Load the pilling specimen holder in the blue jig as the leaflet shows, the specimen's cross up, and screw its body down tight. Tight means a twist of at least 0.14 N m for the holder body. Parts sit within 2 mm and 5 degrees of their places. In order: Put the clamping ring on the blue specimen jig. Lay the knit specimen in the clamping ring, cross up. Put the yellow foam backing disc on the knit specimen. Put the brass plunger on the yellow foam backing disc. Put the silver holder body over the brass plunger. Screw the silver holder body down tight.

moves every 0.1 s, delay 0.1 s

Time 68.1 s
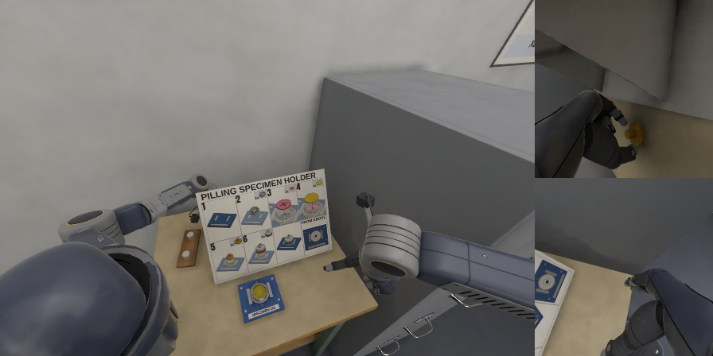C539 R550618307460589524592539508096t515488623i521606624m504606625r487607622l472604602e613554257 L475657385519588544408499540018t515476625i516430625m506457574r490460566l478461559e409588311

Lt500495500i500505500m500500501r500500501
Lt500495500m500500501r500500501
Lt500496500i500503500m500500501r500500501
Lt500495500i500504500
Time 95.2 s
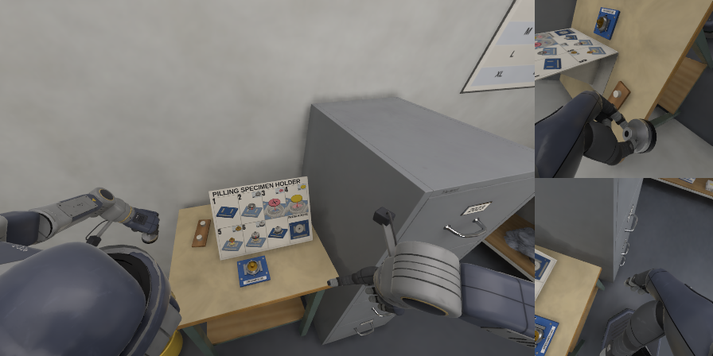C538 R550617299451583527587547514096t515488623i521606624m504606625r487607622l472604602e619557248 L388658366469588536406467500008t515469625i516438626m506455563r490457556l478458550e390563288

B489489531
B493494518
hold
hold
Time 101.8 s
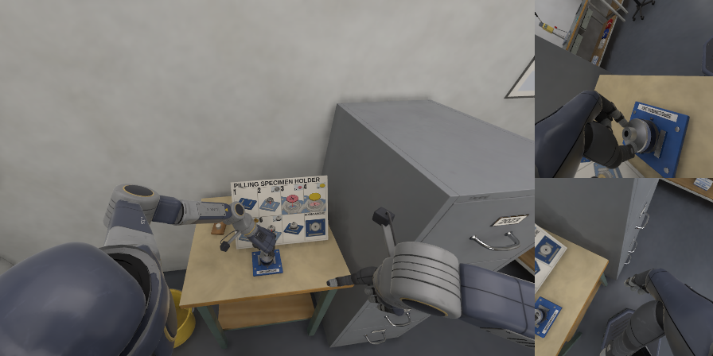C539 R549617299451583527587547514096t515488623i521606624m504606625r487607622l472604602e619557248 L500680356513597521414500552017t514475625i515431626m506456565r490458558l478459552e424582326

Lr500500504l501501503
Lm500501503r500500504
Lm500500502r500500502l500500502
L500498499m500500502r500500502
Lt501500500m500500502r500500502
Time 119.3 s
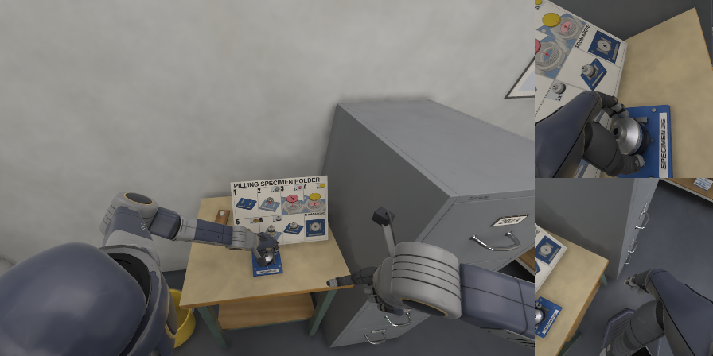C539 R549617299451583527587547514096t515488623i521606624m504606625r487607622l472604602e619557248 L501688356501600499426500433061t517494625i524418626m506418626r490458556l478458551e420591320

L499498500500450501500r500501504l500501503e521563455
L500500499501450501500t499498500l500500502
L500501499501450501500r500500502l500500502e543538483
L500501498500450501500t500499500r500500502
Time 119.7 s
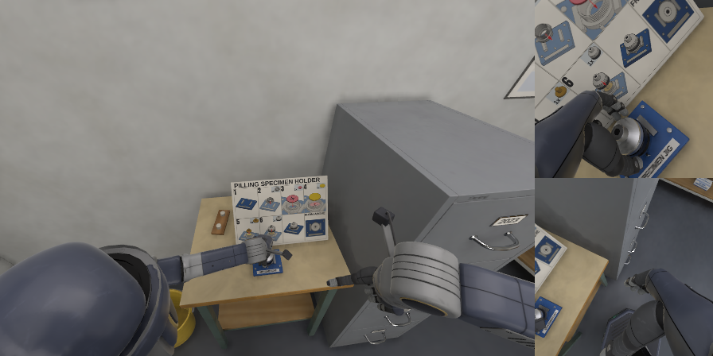C539 R549617299451583527587547514096t515488623i521606624m504606625r487607622l472604602e619557248 L501687358501600499489499401066t515494624i524413626m506413626r490460562l478460556e426619300

L500500497500450502500r500500502e549516505
L499500496500450502500r500500502l500500502
L500500497500450501500r500500502e547499519
L501500497500451501500
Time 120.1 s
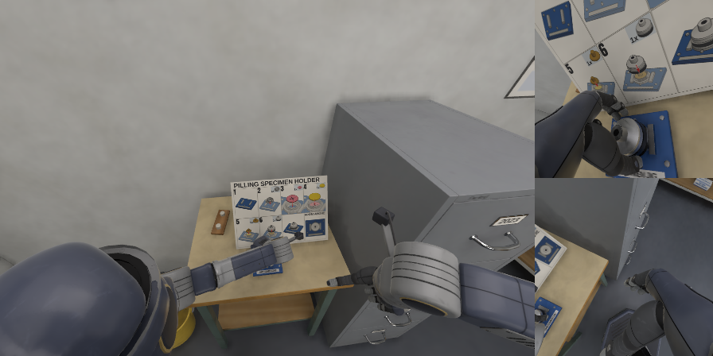C539 R549617299451583527587547514096t515488623i521606624m504606625r487607622l472604602e618557248 L500687358501600500561499421066t515494624i524413626m506413626r490460564l478460558e446627300

L501498498500451501500l501501501
L501499498500451501500e541486520
L501499498500453501500
L500498498500469500500
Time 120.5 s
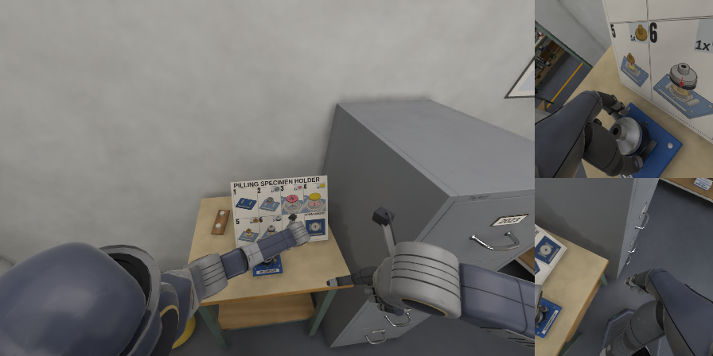C539 R549617299451583527587547514096t515488623i521606624m504606625r487607622l472604602e618557248 L500687357500600500599499483066t515494624i524413626m506413626r490460566l479461560e464623308

hold
hold
hold
hold
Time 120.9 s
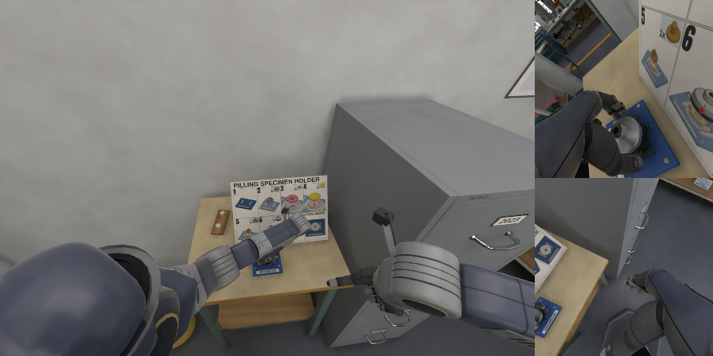C539 R549617299451583527587547514096t515488623i521606624m504606625r487607622l472604602e618557248 L500687357501600500599499511066t515494624i524413626m506413626r490460566l479461560e469621310

L499500500500500500500
hold
L499499500
hold
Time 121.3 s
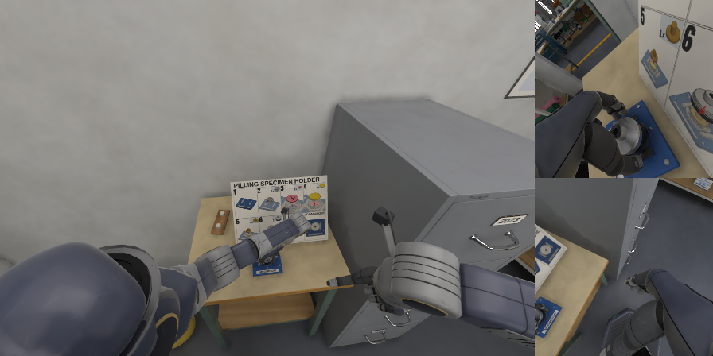C539 R549617299451583527587547514096t515488623i521606624m504606625r487607622l472604602e618557248 L500687357501600499599499511066t515494624i524413626m506413626r490460566l479461560e469621310

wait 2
Lt500495500i500504500m500505500
hold
Lm500505500
Lt500501500i500504500m500505500
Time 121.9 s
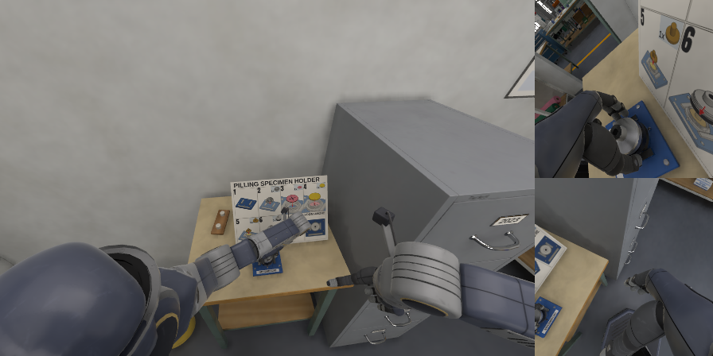C539 R549617299451583527587547514096t515488623i521606624m504606625r487607622l472604602e618557248 L500687357501600500599499511059t515491625i524416626m506417626r490460566l479461560e469621310

Lt500501500i500505500m500505500
Lm500505500
Li500505500m500506500
Li500505500m500501500
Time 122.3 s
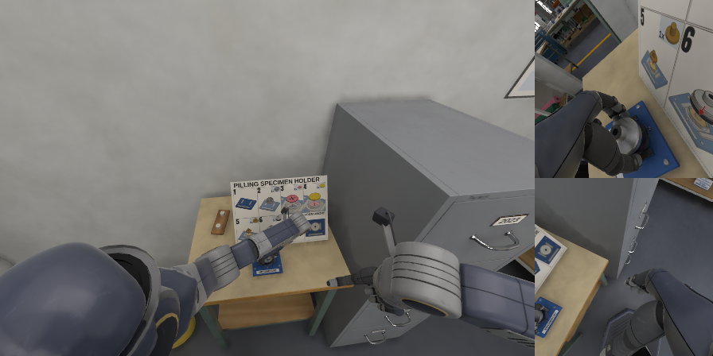C539 R549617299451583527587547514096t515488623i521606624m504606625r487607622l472604602e618557248 L500687357501600500599499511054t515491625i524422626m506423626r490460566l479461560e469621310

Li500506500
Lt500497500i500502499m500502499
Lt500490499i499504499m500506498r500500498l500499498
Lt501483499i499508499m500509498r500500497l500500497
Lt501482499i499510499m500510498l501500497
Lt501482498i499511498m500511498r500500497l501500497
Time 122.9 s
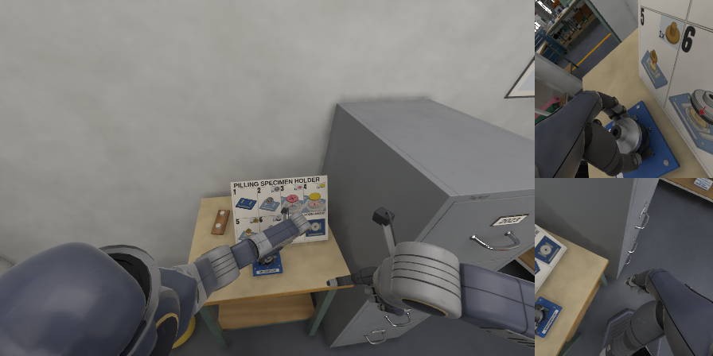C539 R549617299451583527587547514096t515488623i521606624m504606625r487607622l472604602e618557248 L500687357501600499599499511050t515489624i524424626m506424625r490460564l479461558e469621310

Lt501482498r500500497
L500499499l500500498
Lr500500497l500500498
hold
Lr500499497l500499498
hold
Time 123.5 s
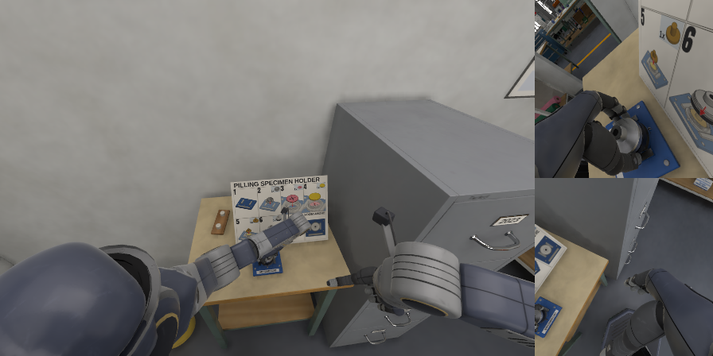C539 R549617299451583527587547514096t515488623i521606624m504606625r487607622l472604602e618557248 L500687357501600499599499511050t515489625i524425625m506425626r491460559l479461554e469621310

L501499499500503500500
L500499499500520500500r499499498l500499499
L500499500500540499500e472510489
L500499500501551499500
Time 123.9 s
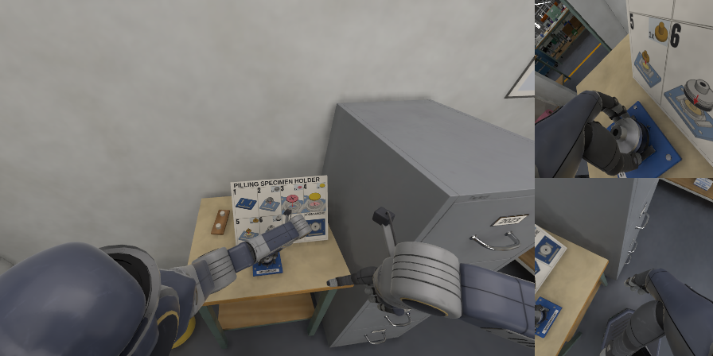C539 R549617299451583527587547514096t515488623i521606624m504606625r487607622l472604602e618557248 L500687357501600499600499490050t515489625i524425625m506425626r490459557l479459552e467622309

L500500500501554499500r500498499l500499499e459511482
L501500499500553500500
L501500499500553500500e455504480
L502500499500553499500e453497483
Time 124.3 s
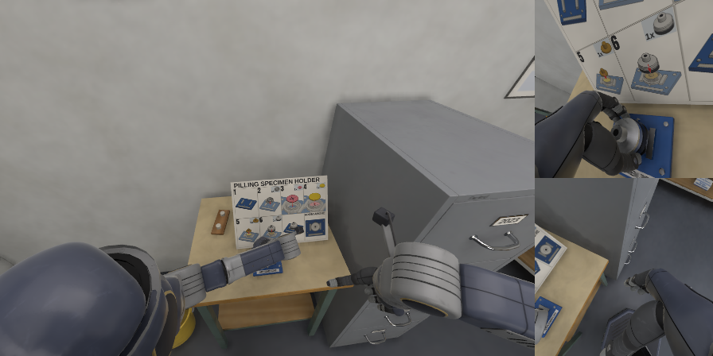C539 R549617299451583527587547514096t515488623i521606624m504606625r487607622l472604602e619557248 L500687358500600499562499422050t515489625i524425625m506425626r490457556l478458551e450627301

L502499500500553499500e452487491
L501499499500553499500e452476503
L501500499500553499500e454464516
L501500499500553499500e462451531
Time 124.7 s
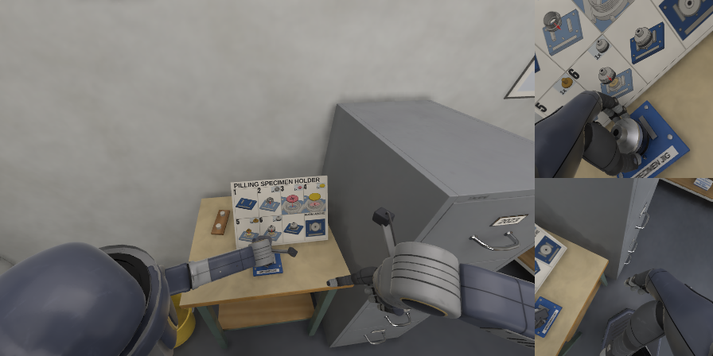C539 R549617299451583527587547514096t515488623i521606624m504606625r487607622l472604602e619557248 L501687358500600499487499401049t515489625i524425625m506425626r490457556l478458551e429622298

L501500498500552499500
L500499498500545499500e495429555
L500499499499537499500
L500500499500532499500
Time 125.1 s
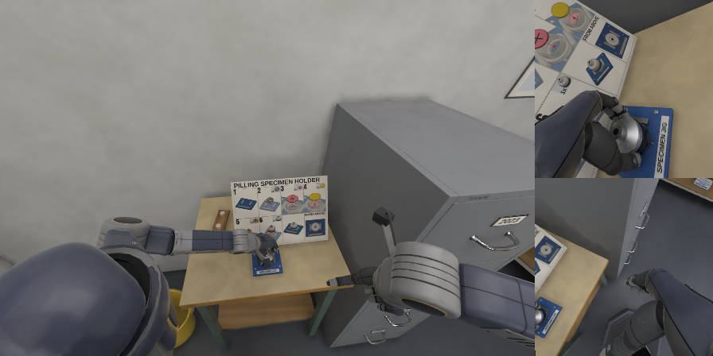C539 R549617299451583527587547514096t515488623i521606624m504606625r487607622l472604602e619557248 L501687356500600500425500434049t515488624i524424625m506424626r490457556l478458551e418597315

L500498501501522500500
L500497502500510500500
hold
hold
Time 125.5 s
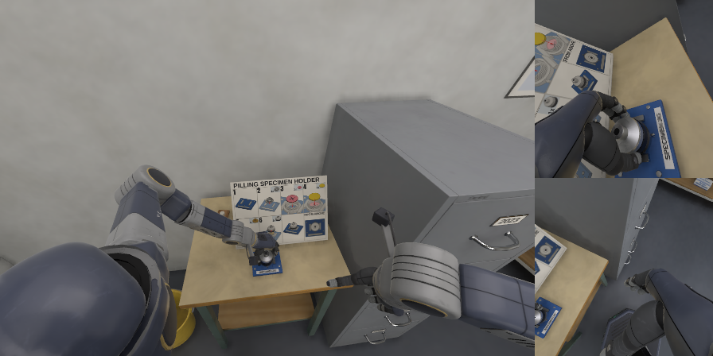C539 R549617299451583527587547514096t515488623i521606624m504606625r487607622l472604602e618557248 L500687357501600499410500457049t516489624i524424625m506425626r490457556l478458551e431574331

Lt500483498m500509497
Lt500492500i499505500m500505499
Lt500501500i500499500m500500501
L500499500500498501500t500502500i500498500m500498500
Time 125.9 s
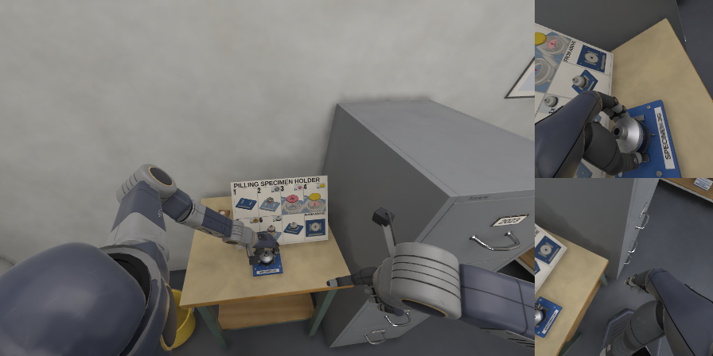C539 R549617299451583527587547514096t515488623i521606624m504606625r487607622l472604602e618557248 L501687357501600499410501457050t516489625i524423626m506424626r490457556l478458551e433574332

L500499500500496501500t500503500i500497500m500497500
L501500498500490500500t500504500i500497500m500496499
L501500497500483500500t500506500i500492500m500490500r500502502l500501502
L500500498500474500500t499502500r500501504l501502503e463569448
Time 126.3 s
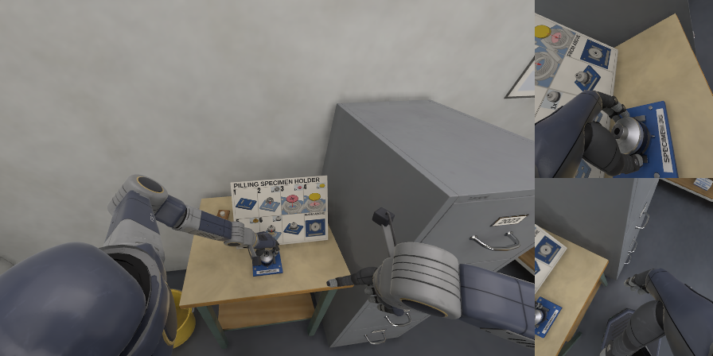C539 R549617299451583527587547514096t515488623i521606624m504606625r487607622l472604602e618557248 L501688357500600499415500447058t516493625i524420626m506420626r490457556l478458551e427579328

L500499499500467500500m500494500r500502507l501502506
L500499500500461501500l500501503
L500499501500456501500t500499500r500500504e520563451
L500499500501452501500r500500502l500500502
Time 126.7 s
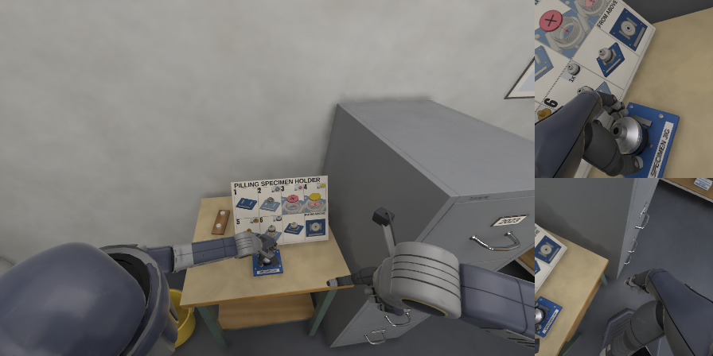C539 R549617299451583527587547514096t515488623i521606624m504606625r487607622l472604602e619557248 L501687357501600498452499412066t515494625i524413626m506413626r490459563l478460556e419609305

L500500499501450501500t500499500r500500502e544542474
L500500498500449501500r500500502
L500501498500450502500r500500502l500500502e549517504
L500501497500450502500r500501501
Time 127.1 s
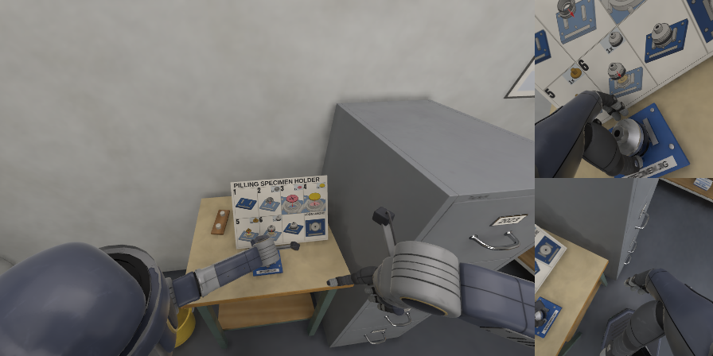C539 R549617299451583527587547514096t515488623i521606624m504606625r487607622l472604602e618557248 L500687358501600499526498403065t515494625i524413626m506413626r490459565l478460558e435627292

L501500497501450501500e544498524
L501500497501451501500l501501501
L501499498500451501500
L501499498499451501500
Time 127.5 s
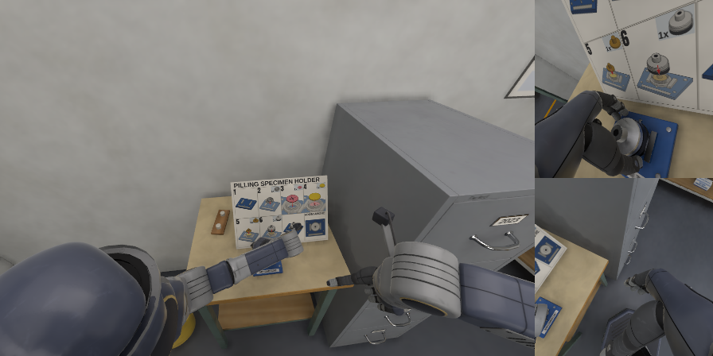C539 R549617299451583527587547514096t515488623i521606624m504606625r487607622l472604602e618557248 L499687357501600500585499447065t515493625i524413626m506413626r490460566l479461560e454628300

L501498498500451501500e539482524
L501498498500459500500
L500498498500477500500
hold
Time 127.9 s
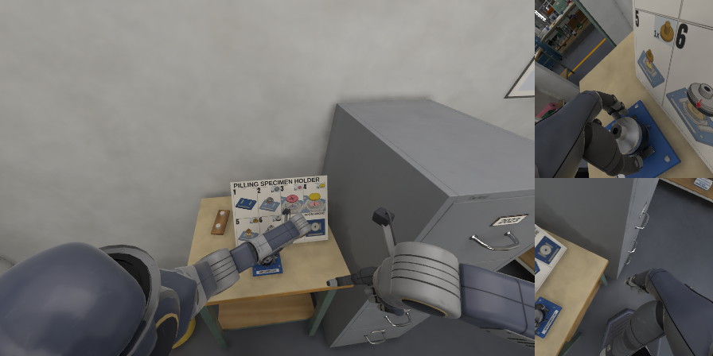C539 R549617299451583527587547514096t515488623i521606624m504606625r487607622l472604602e618557248 L500687357501600499600499509065t515493625i524413626m506413626r490460566l479461560e469622309

L499499499
hold
Lt500496500i499504500m500505500
hold
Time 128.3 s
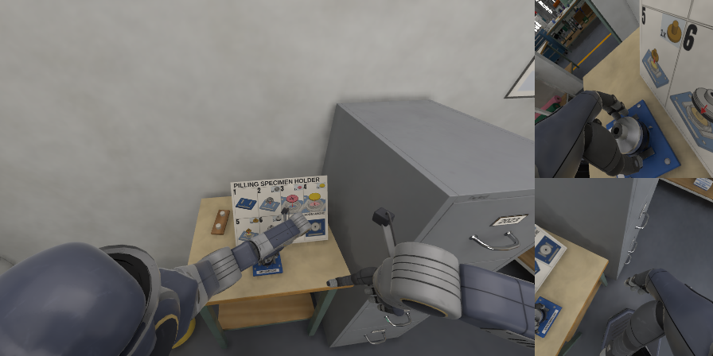C539 R549617299451583527587547514096t515488623i521606624m504606625r487607622l472604602e618557248 L500687357500600499599500511065t515493625i524413626m506413626r490460566l479461560e470622309

Lt500496500i500504500m500505500
Lt500496500i500505500m500506500
Li500505500m500506500
Lt500501500i500505500m500506500
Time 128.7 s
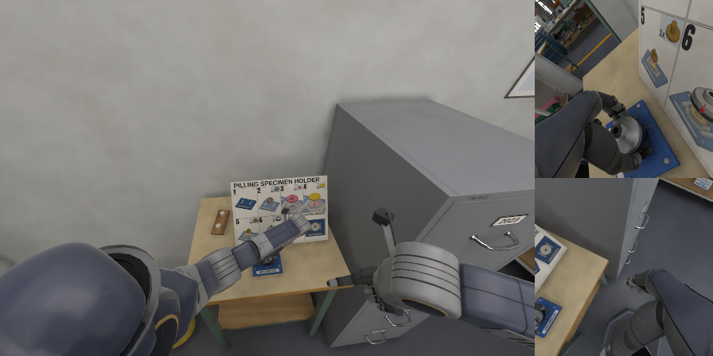C539 R549617299451583527587547514096t515488623i521606624m504606625r487607622l472604602e618557248 L500687357500600499599500511055t515489625i524419626m506420626r490460566l479461560e470622309

Li500505500m500506500
Lt500499500i500501500m500502499
Lt500490499i500502499m500503498r500500499l500499499
Lt501483498i499504499m500505498r500500497l500500497
Lt501480498i499507499m500508498l501500497
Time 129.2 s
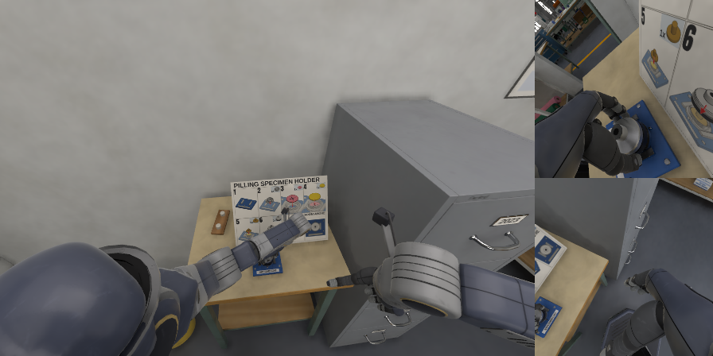C539 R549617299451583527587547514096t515488623i521606624m504606625r487607622l472604602e618557248 L500687357501600499599500511052t515490625i524423625m506424625r490460566l479461560e470622309

Lt501482498i499508499r500500497l501500497
Lt501482498i499510499m500510498r500500497l501499497
Lr500500497
Lr500500497l500500498
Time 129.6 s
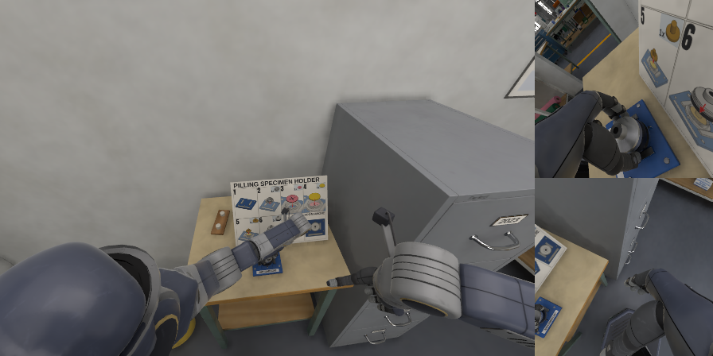C539 R549617299451583527587547514096t515488623i521606624m504606625r487607622l472604602e618557248 L500687357500600499599500511049t515487624i523423625m506424625r490460562l479461556e470622309

Lr500500497l500500498
L499499499500501500500
L499499500500518500500r500499498l500499498
L499499501500539499500
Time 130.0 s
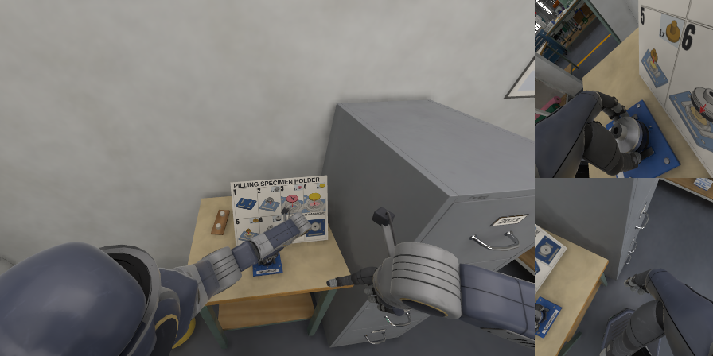C539 R549617299451583527587547514096t515488623i521606624m504606625r487607622l472604602e618557248 L500687357500600499599500510049t515488624i523423625m506424625r491460559l479460553e470622309

L499500501501550499500e463514482
L500500501501553499500r499499499l500499499
L500500501500553499500e458511476
L501500500500553499500
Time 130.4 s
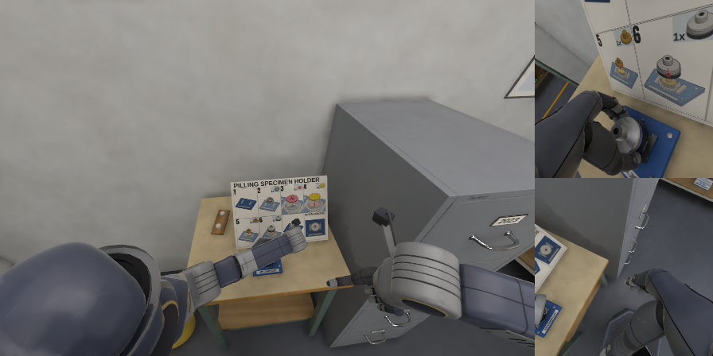C539 R549617299451583527587547514096t515488623i521606624m504606625r487607622l472604602e618557248 L500687357501600500584499445049t515488624i523424625m506424625r490459557l479459552e456628302

L501500500500553499500i500508499r500498499e457503474
L501500500500553499500e455494483
L501500500501553499500e453483497
L502500499501553499500
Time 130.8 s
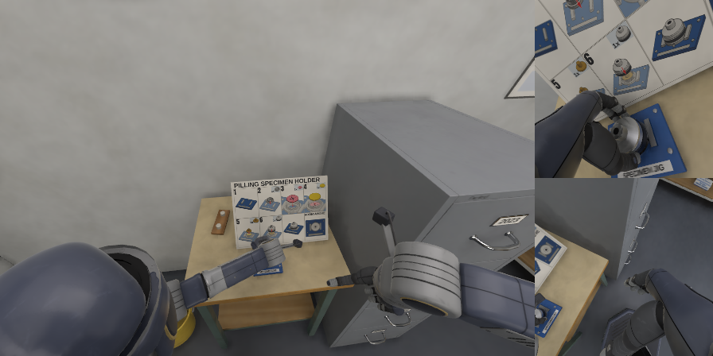C539 R549617299451583527587547514096t515488623i521606624m504606625r487607622l472604602e619557248 L500687358500600499519499402049t514488624i524424625m506424625r490458556l478459551e437629291

L502500499500552499500e456456532
L502500498499551499500t503481498
L501499499500541499500
L500499500500528499500
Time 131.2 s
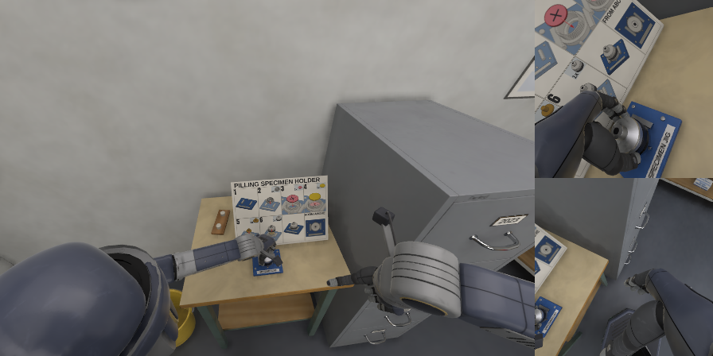C539 R549617299451583527587547514096t515488623i521606624m504606625r487607622l472604602e619557248 L501687357500600499444499417049t514488624i524424625m506424625r490457556l478459551e419611303

L501499499500521499500e508451542
L501499498500519499500
L501500498500519500500
L501499500500516500500
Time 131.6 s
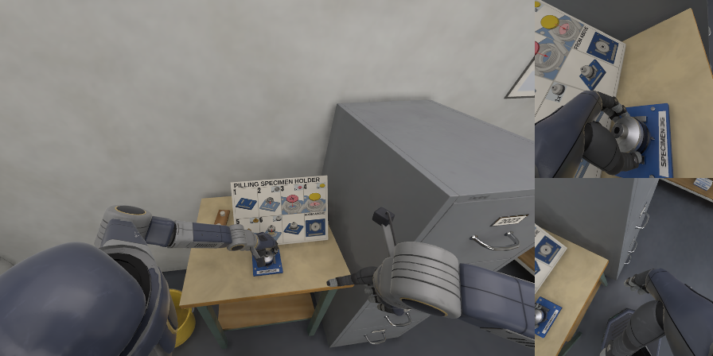C539 R549617299451583527587547514096t515488623i521606624m504606625r487607622l472604602e619557248 L501687357501600500417500444049t516488625i524423626m506425625r490457556l478459551e421589321

L501498501500509500500
hold
Lt499481497
hold
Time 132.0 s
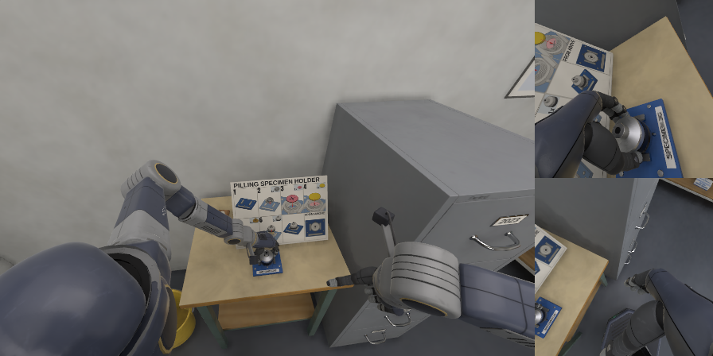C539 R549617299451583527587547514096t515488623i521606624m504606625r487607622l472604602e618557248 L500687357500600499410500457049t517488625i524424626m506425625r490457556l478459551e435572333

Lt499487499i499506499m500505499
Lt500497500i500501500m500501500
L501498499500499500500t500501500i500499500m500499500
L500498499500498500500t501502500i500497500m500498500
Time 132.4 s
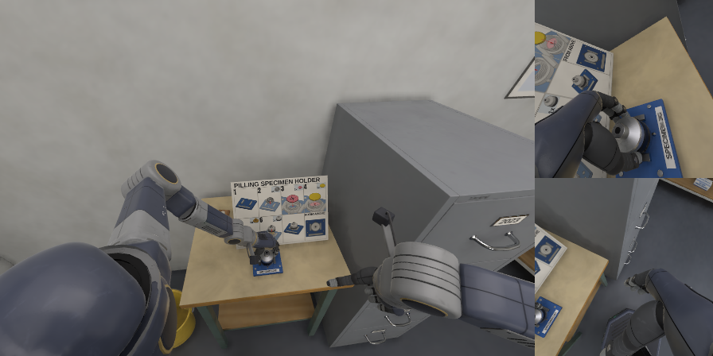C539 R549617299451583527587547514096t515488623i521606624m504606625r487607622l472604602e619557248 L501687357500600499410500457050t517489625i524423626m506425626r490457556l478459551e436572333

L500500498500497500500t500503500i500496500m500496500
L500501496500494500500t500504500i500493500m500493500r500500501l500500501
L500500495500490500500t499506500i500492500m500490500r500500503
L499499497500487500500t499503500r500501504l500502505
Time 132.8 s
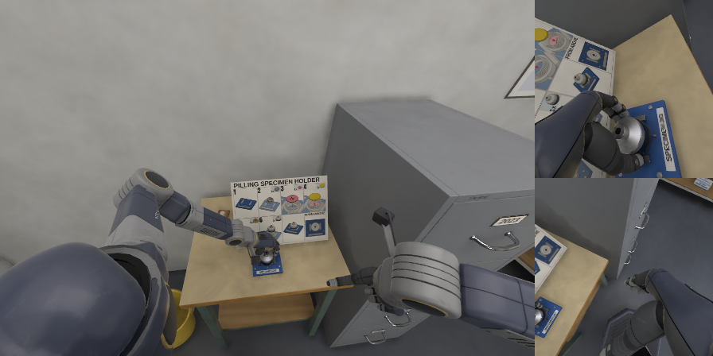C539 R549617299451583527587547514096t515488623i521606624m504606625r487607622l472604602e618557248 L501688357500600499412500452058t517493625i524419626m506421626r490457556l478459551e428579329

L499499499500484500500t499499500r500502507l500501503
L500500499500479500500t499497500l501503504
L501500499500472500500r500500503l501502503
L501500499500463501500r500500502e517561448
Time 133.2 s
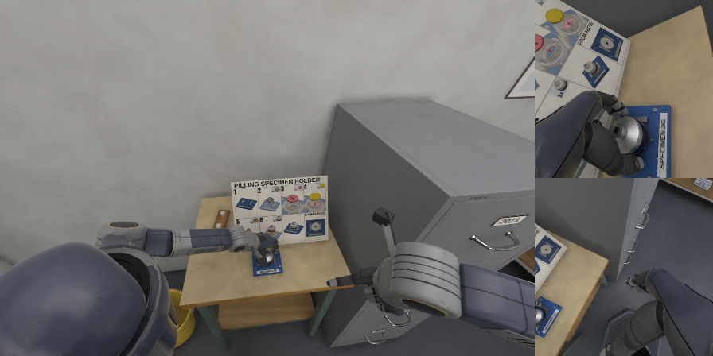C539 R549617299451583527587547514096t515488623i521606624m504606625r487607622l472604602e619557248 L501687357501600499427500432066t516494625i524413626m506413626r490459563l478460555e417602310

L500500499500455501500r500500502
L500499499501451501500l500499501e544548461
L500499499501449501500
L500500498500449502500l500499501e549521496
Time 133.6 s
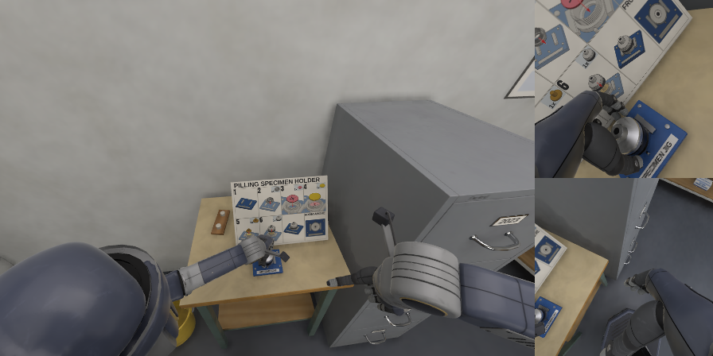C539 R549617299451583527587547514096t515488623i521606624m504606625r487607622l472604602e619557248 L501687358501600499482499402065t515493625i524413626m506413626r490459565l479462558e429626290

L499501497499449502500l500500501
L500500498500450501500e541499528
L501500497501450501500
L501499498501450501500
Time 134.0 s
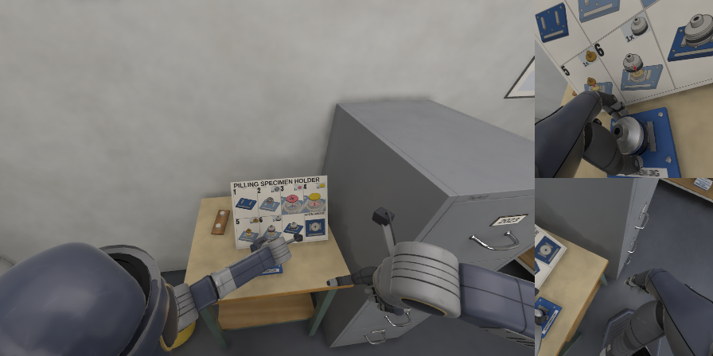C539 R549617299451583527587547514096t515488623i521606624m504606625r487607622l472604602e618557248 L499687358501600499556498417065t515493625i524413626m506413626r490459566l478461559e447631292

L502499498500450501500e542484532
L502498498499450501500
L502497499500450501500
L501498498500450500500
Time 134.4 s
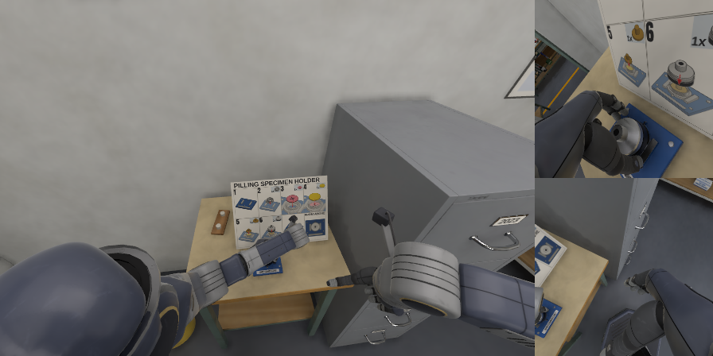C539 R549617299451583527587547514096t515488623i521606624m504606625r487607622l472604602e618557248 L499688357500600500598499479065t515493625i524413626m506413626r490459566l478461559e464626304

L501498498500454500500
L501499498499473500500
L500499498500491500500
L499499499
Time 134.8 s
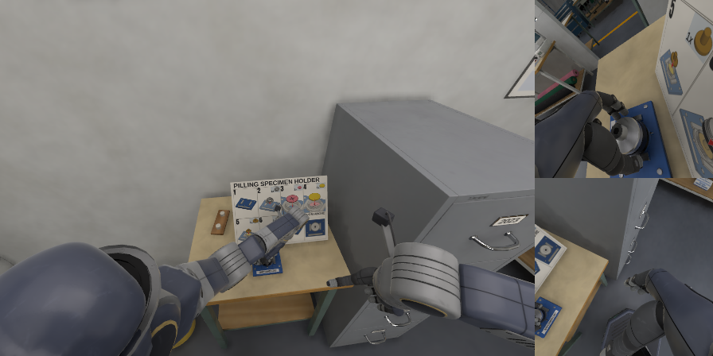C539 R549617299451583527587547514096t515488623i521606624m504606625r487607622l472604602e618557248 L500687356500600499592500539065t515493625i524413626m506413626r490459566l478461559e476619311

hold
Lt500497500i499504500m500505500
hold
Lt500496500i500504500m500505500
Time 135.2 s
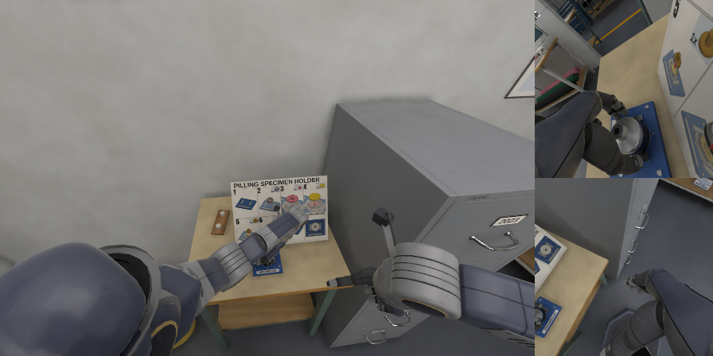C539 R549617299451583527587547514096t515488623i521606624m504606625r487607622l472604602e618557248 L500687357500600500592500540064t515493625i524414626m506414626r490459566l478461559e477619311

Lt499497500i500504500m500505500
Lt499497500i500505500m500505500
Lt500497500i500505500m500506500
Lt500501500i500505500m500506500
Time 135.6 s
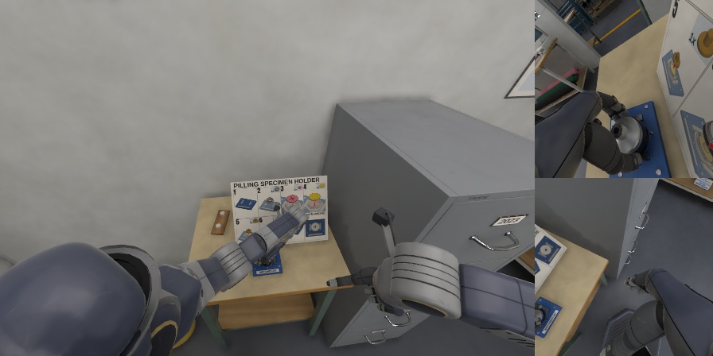C539 R549617299451583527587547514096t515488623i521606624m504606625r487607622l472604602e618557248 L500687357500600500592500540055t515490625i524419626m506421626r490459566l478461559e476619311

Li500505500m500501500
Lt500499500i500501500m500501500
Lt500491499i500502499m500504498r500500499
Lt501484498i499505499m500507498r500500497l501499498
Lt501481498i499508499m500509498
Lm500509498r500500497l501499497
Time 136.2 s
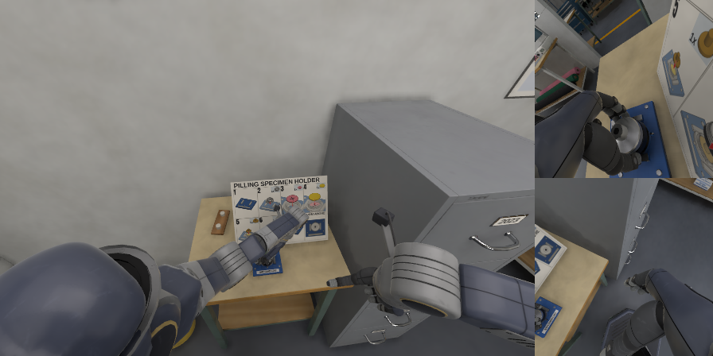C539 R549617299451583527587547514096t515488623i521606624m504606625r487607622l472604602e618557248 L500687357500600500592500540050t515488624i524423625m506424625r490459565l479461559e477619311

L499499499500505500500t501482498i499510499m500511498r500500497
L498499500500525499500m500511497l500500498e485509495
L498499501500544499500r500500497l500500498
L498500501500553499500
